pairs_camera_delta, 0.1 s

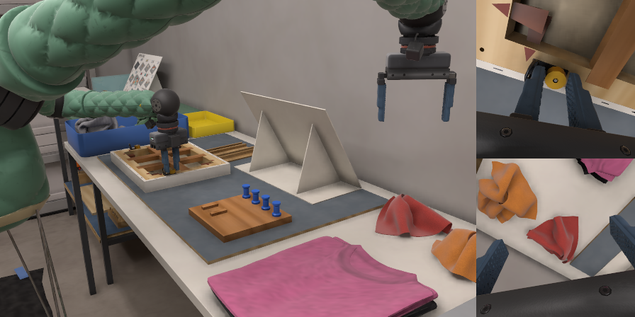R 348 -87 918, 4 95 31, -98 -2 20, 110. L -212 29 1471, 4 95 30, 79 -22 57, 24. Base. Camera 530, -4 -95 -30

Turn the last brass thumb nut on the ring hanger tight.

R: position x=+0 y=+0 z=+0 | L: position x=+0 y=+0 z=+0 grip=-12 | base forward=+0 left=+0 turn_left=+0.0
